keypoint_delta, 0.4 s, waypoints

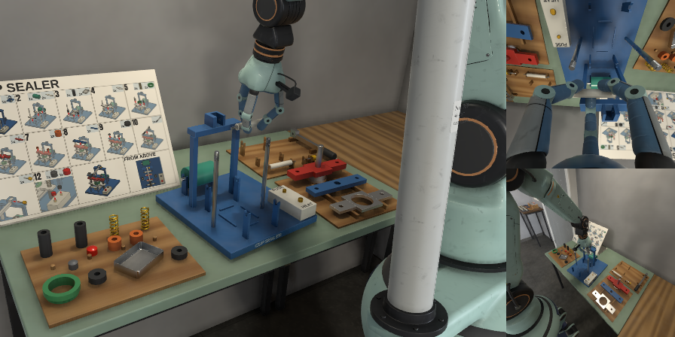R 23 344 955, -13 98 15, -97 -10 -20, 22, tips 0 -21 146, 18 11 146, -14 8 149. Base. Camera 571, 3 43 90, 100 -7 0

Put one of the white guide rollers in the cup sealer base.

R477539470478497505507498511t500501500i498501499m504497498 B500500500
